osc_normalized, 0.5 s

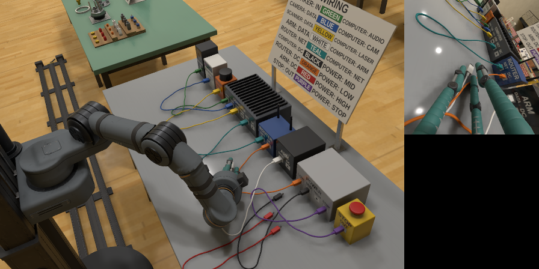R 584 -124 24, 48 77 -42, 22 35 91, 30. Base. Camera 241 -908 963, 23 70 -67, 90 -42 -12

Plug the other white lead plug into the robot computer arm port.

[0.012, 0.023, 0.039, 0.000, 0.000, 0.000, 0.54, 0.000, 0.000, 0.000]
